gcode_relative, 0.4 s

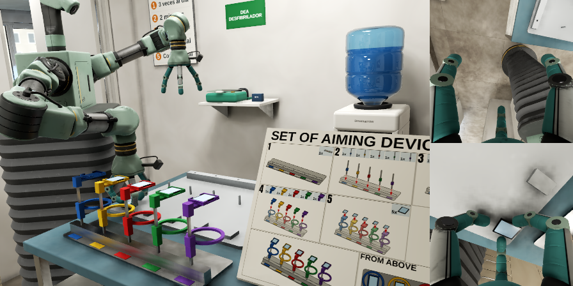R 294 -359 19, 0 1 -100, -65 -76 0, 42, tips 0 -30 133, 25 14 133, -25 15 133. L 449 63 307, 0 0 -100, 0 -100 0, 142, tips 0 82 147, 71 -41 147, -71 -41 147. Base. Camera 497 -1408 407, 4 98 -21, 100 -6 -6

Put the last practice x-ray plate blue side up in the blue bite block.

T1 G91 G1 X0.0 Y0.0 Z0.0 A0.0 B0.0 C0.0 S32.6
T1 M100 (thumb) 0.0 5.1 0.0
T1 M100 (index) -4.3 -2.1 -0.1
T1 M100 (middle) 4.0 -2.1 0.1
